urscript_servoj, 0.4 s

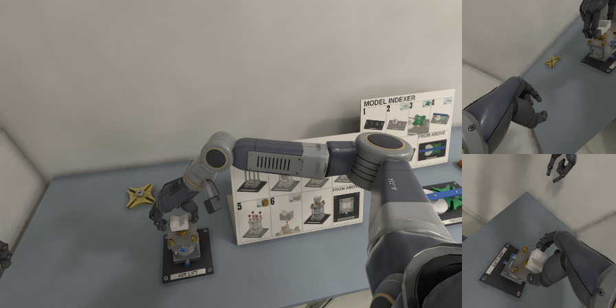R joints 32 80 -92 93 96 -54 -27, 450 5 160, 0 0 -100, 13 99 0, 60, tips 15 9 125, 24 84 125, 6 84 125, -10 40 66, -21 39 59. L joints 98 85 -83 118 89 -61 -1, 397 334 232, 0 0 -100, -94 34 -1, 12, tips 15 -28 124, 15 -66 125, 7 -44 74, -10 -40 66, -21 -39 60. Torso joints 654. Base. Head -18 42. Camera 113 -24 672, 71 -23 -67, -31 -95 0
servoj([0.5580, 1.4008, -1.6140, 1.6215, 1.6725, -0.9368, -0.4650]) # right
rq_move(95) # right
set_thumb([0.015, 0.009, 0.125]) # right
set_index([0.024, 0.084, 0.125]) # right
set_middle([0.006, 0.084, 0.125]) # right
set_ring([-0.010, 0.040, 0.066]) # right
set_little([-0.021, 0.039, 0.059]) # right
servoj([1.7106, 1.4797, -1.4508, 2.0545, 1.5538, -1.0663, -0.0154]) # left
rq_move(224) # left
set_thumb([0.015, -0.028, 0.124]) # left
set_index([0.015, -0.066, 0.125]) # left
set_middle([0.007, -0.044, 0.074]) # left
set_ring([-0.010, -0.040, 0.066]) # left
set_little([-0.021, -0.039, 0.060]) # left
set_torso([0.654])
set_base([0.000, 0.000, 0.0000])
set_head([-0.3125, 0.7328])

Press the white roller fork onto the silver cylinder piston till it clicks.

servoj([0.6536, 1.4828, -1.5498, 1.7386, 1.7404, -0.9998, -0.4286]) # right
set_middle([0.006, 0.085, 0.125]) # right
servoj([1.7111, 1.4836, -1.4451, 2.0572, 1.5580, -1.0693, -0.0125]) # left
rq_move(226) # left
set_middle([0.007, -0.043, 0.074]) # left
set_little([-0.021, -0.039, 0.059]) # left
set_torso([0.652])
set_base([0.000, 0.000, 0.0005])
set_head([-0.3100, 0.7330])
